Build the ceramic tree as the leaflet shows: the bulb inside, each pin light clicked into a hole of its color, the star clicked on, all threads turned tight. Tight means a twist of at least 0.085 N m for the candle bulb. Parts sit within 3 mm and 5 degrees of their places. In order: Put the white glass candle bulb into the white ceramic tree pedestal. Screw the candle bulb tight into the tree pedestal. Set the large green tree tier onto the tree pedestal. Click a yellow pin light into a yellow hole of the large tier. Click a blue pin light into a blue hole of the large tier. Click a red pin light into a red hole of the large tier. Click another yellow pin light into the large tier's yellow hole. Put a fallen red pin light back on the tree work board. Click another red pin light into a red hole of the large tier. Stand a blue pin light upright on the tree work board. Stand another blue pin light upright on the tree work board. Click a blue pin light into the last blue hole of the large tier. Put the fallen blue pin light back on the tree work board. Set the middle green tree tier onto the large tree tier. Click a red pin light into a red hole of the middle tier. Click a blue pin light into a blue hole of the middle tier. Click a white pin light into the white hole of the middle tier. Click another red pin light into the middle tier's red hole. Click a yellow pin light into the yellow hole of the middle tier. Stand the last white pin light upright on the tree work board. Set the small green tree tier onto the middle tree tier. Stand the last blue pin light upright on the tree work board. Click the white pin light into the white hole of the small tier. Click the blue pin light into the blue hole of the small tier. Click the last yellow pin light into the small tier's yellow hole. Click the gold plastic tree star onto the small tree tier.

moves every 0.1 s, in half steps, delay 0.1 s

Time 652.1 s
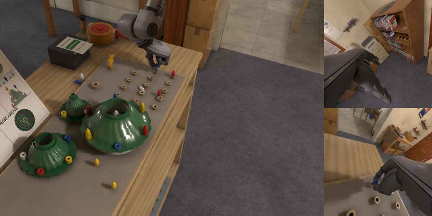C545 R507674482500600500592500539000t513536624i521556626m505544569r489540561l473537556e520561504 L587536249500600500560500580096t515512623i526395624m505394625r484394622l460398603e668464314

Rm500500497r500501497l500500498
R500496498500500500500
Rm500500497r500501497l500501498
R500500500
R510498491500502500500m500501497r500501498l500501498
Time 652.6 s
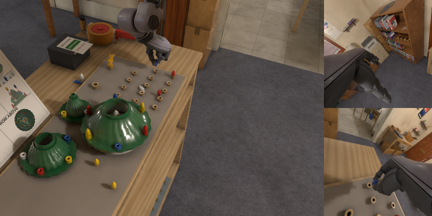C545 R506670482500600500592500539000t513536624i521556626m505544566r488541558l473538553e518558505 L587536249500600500560500580096t515512623i526395624m505394625r484394622l460398603e668464314

R527492474500504500500
R544488455500510500500
R553490439500514500500t505515495r500501500l500501499
R556494421500516500500
R561494400500518500500
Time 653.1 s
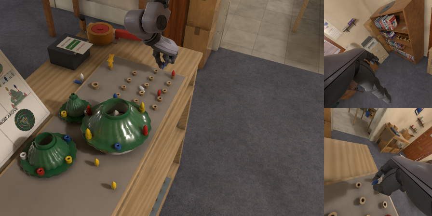C545 R516668472500600500595500532000t514536624i521556626m505545563r488543556l473539551e529563503 L587536250500600500560500580096t515512623i526395624m505394625r484394622l460398603e668464314

R558494391500520500500
R555492379500522500500
R543490377500522500500
R529488378500522500500
R515486375500522500500
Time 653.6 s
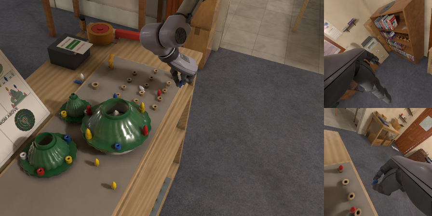C545 R528666446500600500599500516000t514536624i521556626m505545563r488543556l472539551e550577489 L587536249500600500560500580096t515512623i526395624m505394625r484394622l460398603e668464314

R501486374500522498500
R481484375500522498500
R461484378500522500500
R442486387500522500500
R424488396500522500500
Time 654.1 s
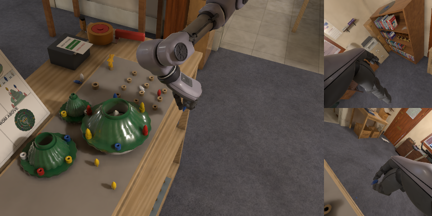C545 R526662413500600500600500496000t514536624i521556626m505545563r488543556l472539551e556593463 L587536249500600500560500580096t515512623i526395624m505394625r484394622l460398603e668464314

R409486409500522500500
R405484421500522500500
R400484433498520500500
R398488440498520500500
R399490448498520500500
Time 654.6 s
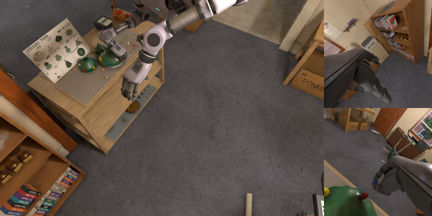C560 R419800532501600501591500458000t514536624i521556626m505545563r488543556l472539551e460742585 L472678378500600500575500566096t515512623i526395624m505394625r484394622l460398603e565606424

R407494477498516501500
R426500487500512500500
R440508493500510500500
R462510498
R482506501
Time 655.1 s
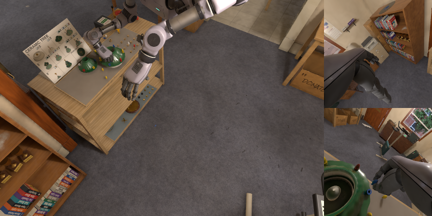C560 R397799527501600500584499446000t514536624i521556626m505545563r488543556l472539551e438741582 L472677378500600500575500566096t515512623i526395624m505394625r484394622l460398603e565606424

hold
R500500500501502502500
hold
hold
hold
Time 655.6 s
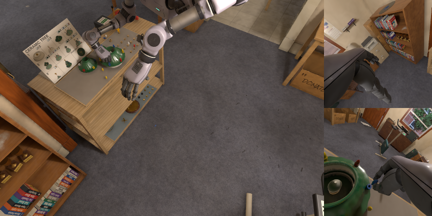C560 R394800527500600500583500445000t514536624i521556626m505545563r488543556l472539551e437741582 L472678378500600500575500566096t515512623i526395624m505394625r484394622l460398603e565606424

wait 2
R499510502
R499518502t505514495l500501500
R498520501
R498518501
R498514501
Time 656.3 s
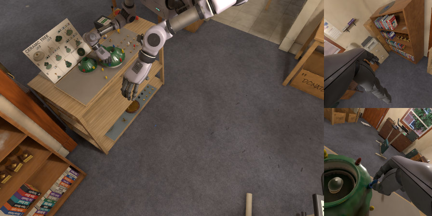C560 R394804527500600500583500445000t515535624i521556626m505545563r488543556l472540551e437741581 L472678378500600500575500566096t515512623i526395624m505394625r484394622l460398603e565606424

R498512501
hold
hold
hold
R502504501
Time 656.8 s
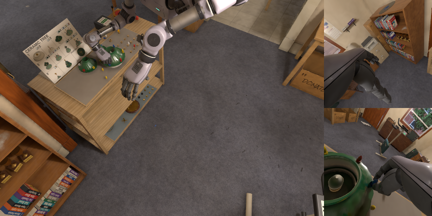C560 R394805527500600500583500445000t515535624i521556626m505545563r488543556l472540551e437741580 L472678378500600500575500566096t515512623i526395624m505394625r484394622l460398603e565606424

R502506501
R502508501
R502510501
R502510501
R502512501
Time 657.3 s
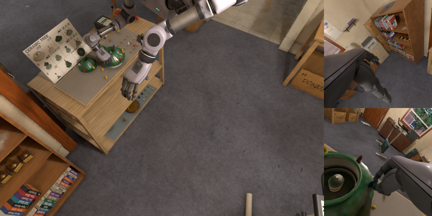C560 R394806527500600500583500445000t515535624i521556626m505545563r488543556l472540551e437741580 L472678378500600500575500566096t515512623i526395624m505394625r484394622l460398603e565606424

R502510501
R502510501
R502510501
hold
hold
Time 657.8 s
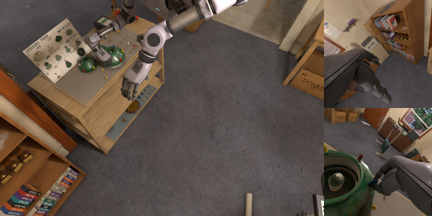C560 R393807527500600500583500445000t515535624i521556626m505545563r488543556l472540551e437741580 L472678378500600500575500566096t515512623i526395624m505394625r484394622l460398603e565606424

R502506501
R502502501
R502500501
R502500499
R500500500
hold
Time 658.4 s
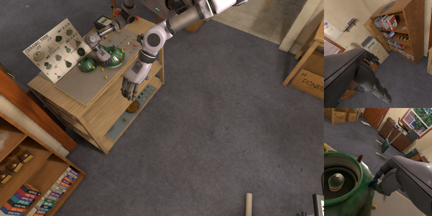C560 R394807527500600500583500445001t515535624i521556626m505545563r488543556l472540551e437741580 L472678378500600500575500566096t515512623i526395624m505394625r484394622l460398603e565606424

hold
Rt501507498i499492497
Rt500499500i500499500
Ri500501500
hold
Rt501500500i500501500
Rt500499500i500501500
Rt501495500i501505500m500500501
Rt500492500i501508499m500499505r500498504l500499504
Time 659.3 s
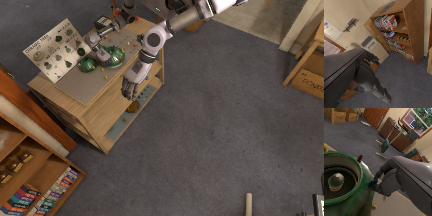C560 R393807527500600500583500445004t515533624i521558626m505545563r488543556l472540551e437741580 L472678378500600500575500566096t515512623i526395624m505394625r484394622l460398603e565606424

Rt500494500i501506499m500498507r500497506l501497505
Rt499498500m500498508r500498507l501498506
Rt500502500m500500506r500499506l500499504
Rt500502500m500500504r500500504l500500503
R499486498i500499500m500501503r500500503l500500502
